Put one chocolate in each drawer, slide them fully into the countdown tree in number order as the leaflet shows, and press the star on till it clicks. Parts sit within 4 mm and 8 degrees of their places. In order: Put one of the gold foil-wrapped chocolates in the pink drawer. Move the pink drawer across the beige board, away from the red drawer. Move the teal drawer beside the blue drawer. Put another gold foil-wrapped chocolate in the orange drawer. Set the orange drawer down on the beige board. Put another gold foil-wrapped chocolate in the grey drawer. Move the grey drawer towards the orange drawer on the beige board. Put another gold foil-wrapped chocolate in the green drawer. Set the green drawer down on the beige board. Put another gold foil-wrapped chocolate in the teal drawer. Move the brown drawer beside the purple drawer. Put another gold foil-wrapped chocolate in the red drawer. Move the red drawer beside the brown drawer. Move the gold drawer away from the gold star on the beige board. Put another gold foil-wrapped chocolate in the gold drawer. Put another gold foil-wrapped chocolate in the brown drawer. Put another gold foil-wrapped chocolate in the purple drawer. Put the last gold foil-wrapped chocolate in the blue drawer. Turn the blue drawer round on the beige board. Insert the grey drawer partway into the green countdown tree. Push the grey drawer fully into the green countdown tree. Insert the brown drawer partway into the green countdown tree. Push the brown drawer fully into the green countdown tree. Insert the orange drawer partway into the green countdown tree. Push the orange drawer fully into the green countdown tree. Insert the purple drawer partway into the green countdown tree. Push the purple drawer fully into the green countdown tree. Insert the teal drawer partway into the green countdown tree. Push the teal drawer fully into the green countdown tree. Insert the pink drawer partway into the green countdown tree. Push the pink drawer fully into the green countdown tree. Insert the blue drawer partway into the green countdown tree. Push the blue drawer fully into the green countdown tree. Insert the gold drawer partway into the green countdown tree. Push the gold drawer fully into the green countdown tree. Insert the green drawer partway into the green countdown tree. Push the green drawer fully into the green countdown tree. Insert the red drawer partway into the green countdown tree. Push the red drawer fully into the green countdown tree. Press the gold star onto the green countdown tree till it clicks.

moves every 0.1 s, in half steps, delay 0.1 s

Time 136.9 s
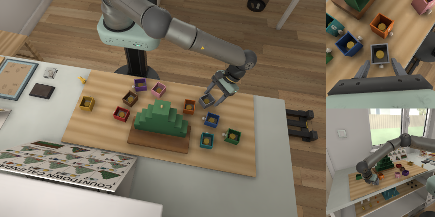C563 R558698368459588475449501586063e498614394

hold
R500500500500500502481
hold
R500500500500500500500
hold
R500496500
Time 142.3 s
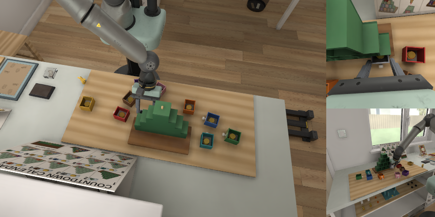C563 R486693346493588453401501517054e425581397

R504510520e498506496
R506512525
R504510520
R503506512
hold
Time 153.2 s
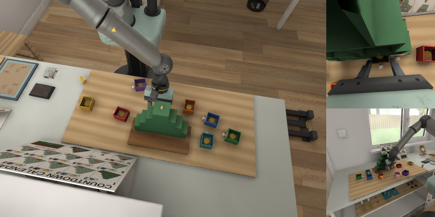C563 R498692343493588453401501517054e435583393

R502502502
R503506510500498500500
R502512520
R502512524
R502510522
R501506512
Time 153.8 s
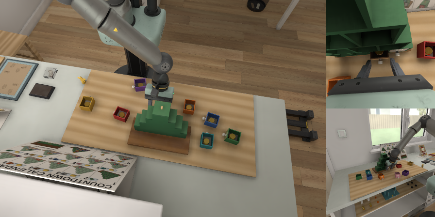C563 R499695348493588453401501516054e436583393

hold
hold
hold
R500500500500500500460
R500500500500500500460
R500500500500500500463
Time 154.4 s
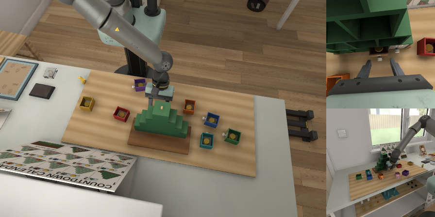C563 R499695349493588453401501516031e436583393

hold
R500500496
R499500490
R497500486500498500500
R497500486
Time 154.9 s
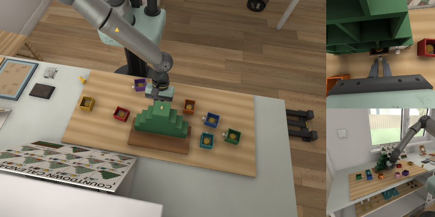C563 R499695348493588453401501516011e436584393

R499500486e494508495
R499500488e494508495
R499500490
R499498492
hold
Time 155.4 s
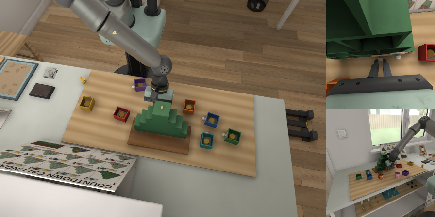C563 R498695344494588453401501515011e435585392

hold
hold
R498500496498500500510
hold
hold
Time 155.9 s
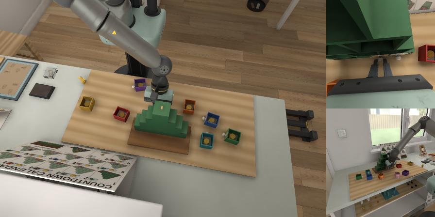C563 R498695343494588452401501515021e435585392

R502500502
hold
R501496508
R503490514
R504482518
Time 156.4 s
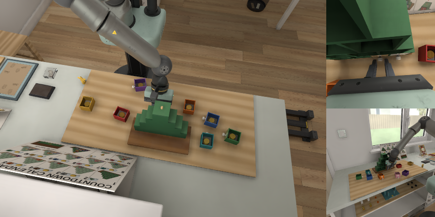C563 R498695344494588452401501515021e435585392

R504478520
R503484514
hold
hold
R524494518500500500540
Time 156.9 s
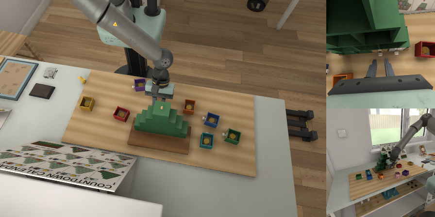C563 R499691348494587452401501515021e435581395

R555488535500500500540
R584484540500502502524e559506492
R603484540e576516487
R609488539502502500500e582518488
R603492534e579518492
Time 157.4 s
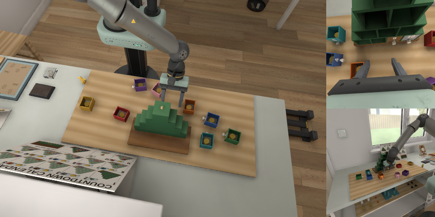C563 R516688356493587452401501516063e448582393

R578500526e565520494
R551508517e545518496
R523506508e522512498
R508504503
hold
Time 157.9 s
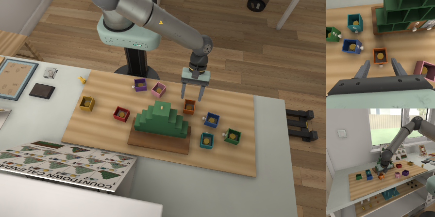C563 R535688363492588453401500517063e463587392

hold
R500514500
R500530500
R500538500
R500536500
